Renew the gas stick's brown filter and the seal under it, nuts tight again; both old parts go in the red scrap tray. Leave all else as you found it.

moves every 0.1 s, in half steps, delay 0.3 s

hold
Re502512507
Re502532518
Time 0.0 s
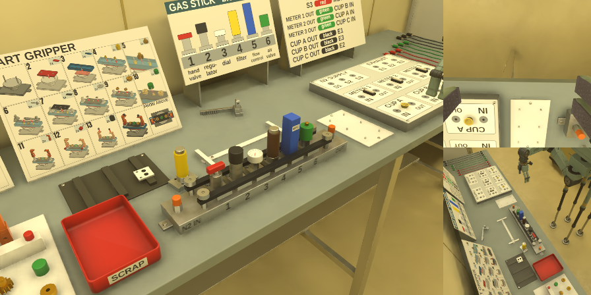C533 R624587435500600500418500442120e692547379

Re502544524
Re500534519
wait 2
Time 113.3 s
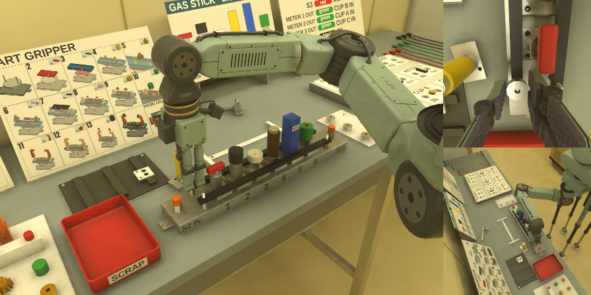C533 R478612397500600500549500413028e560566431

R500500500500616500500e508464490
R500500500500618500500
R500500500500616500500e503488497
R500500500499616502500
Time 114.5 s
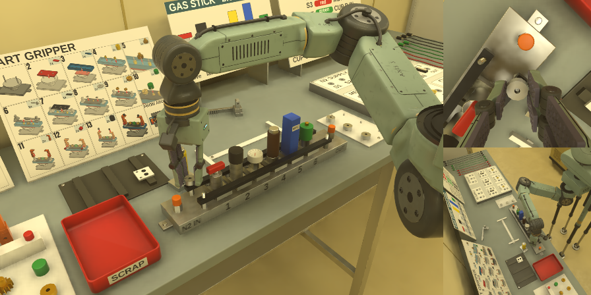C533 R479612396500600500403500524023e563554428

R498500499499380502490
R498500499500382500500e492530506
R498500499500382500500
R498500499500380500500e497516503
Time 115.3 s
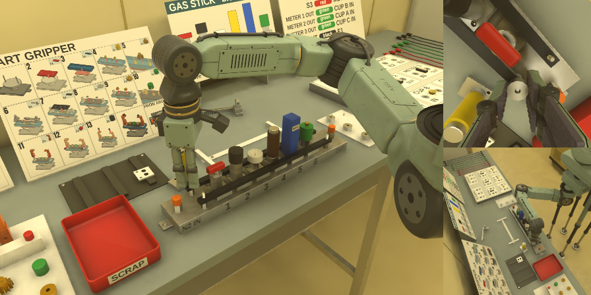C533 R478612397500600500495500400022e560567431

R500500500500478500500
hold
hold
R500500500500550500510
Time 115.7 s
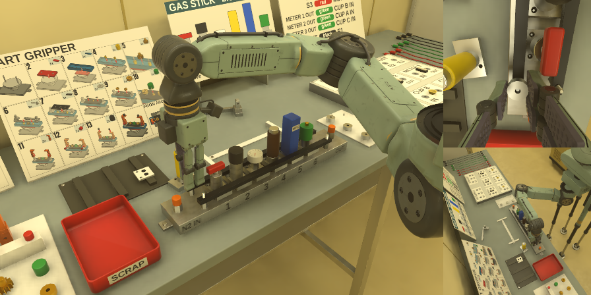C533 R478612397500600500563500422022e560566431

R500500500500600500506e506474496
R500500500500616500500
R500500500500616500500e506470494
R500500500500618500500e507466492
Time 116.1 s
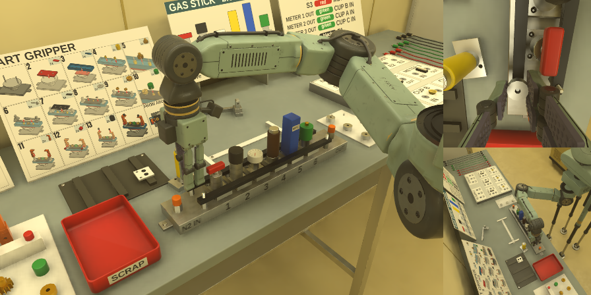C533 R478612397500600500552500415023e561565431

R500500500500618500500e508460490
R500500500500620500500
R500498500499616502500e506484496
R500500500499618502500e504498499
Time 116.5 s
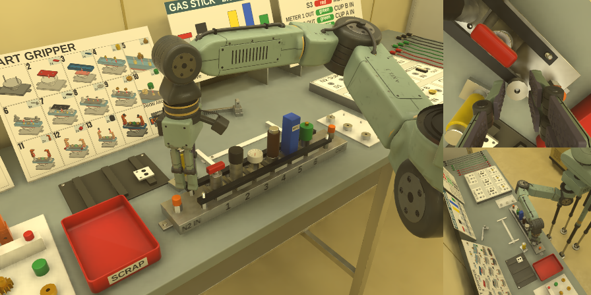C533 R478612397500600500467500406028e562558429

R500500500500618500500e502502501
R500500500500618500500e500502500
R500500500500602500487
R500500500500518500500
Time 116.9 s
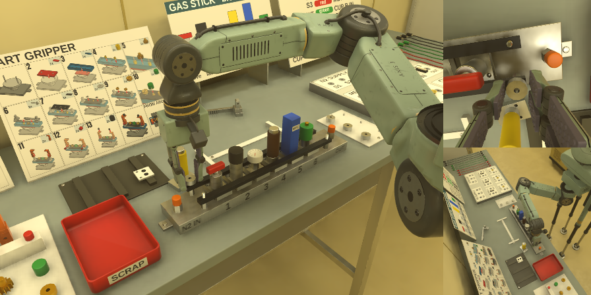C533 R478612397500600500406500467028e563554428

R500500500500430500500e497522508
R498500499499388502500
R497500501500380500500e494536511
R498500499500382500500
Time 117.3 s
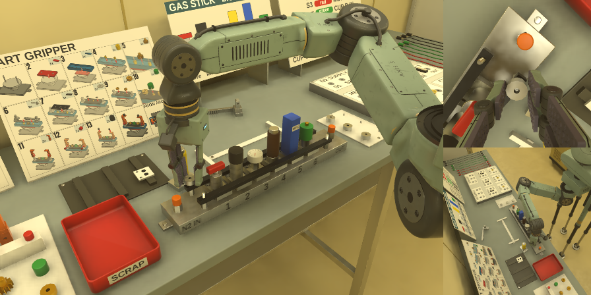C533 R478612396500600500403500524024e563554428

R498500499500380500490e493536508
R498500499500380500500
R498500499500380500500e492532506
R500500500498382499500e500500500
